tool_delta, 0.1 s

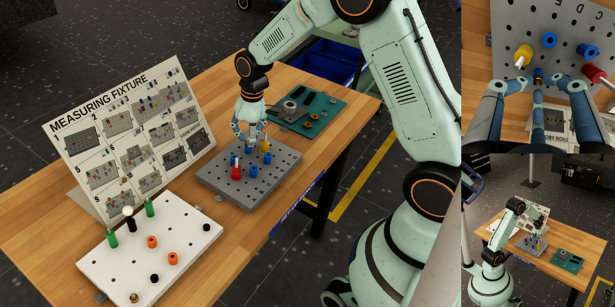R 63 702 811, 0 100 0, -81 0 -59, 21, tips 0 -18 146, 16 9 146, -17 10 146. Base. Camera 1619, 1 69 73, 100 -1 0

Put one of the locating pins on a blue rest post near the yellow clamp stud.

R510516475500500500511t500495500i506503500m495503500 B500500500
